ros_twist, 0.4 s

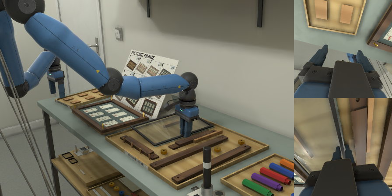R 627 -279 874, 0 10 -99, -2 -99 -10, 17. L 347 429 939, 0 0 -100, 11 -99 0, 94. Base. Camera -209 -1311 1470, 51 80 -31, 83 -55 -5

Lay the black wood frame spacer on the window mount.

right_twist: {linear: {x: 0.000, y: -0.001, z: 0.007}, angular: {x: 0.00, y: 0.00, z: 0.00}}
right_gripper: {position: 0.000}
left_twist: {linear: {x: 0.000, y: 0.000, z: 0.000}, angular: {x: 0.00, y: 0.00, z: 0.00}}
left_gripper: {position: 0.094}
cmd_vel: {linear: {x: 0.000, y: 0.000}, angular: {z: 0.000}}
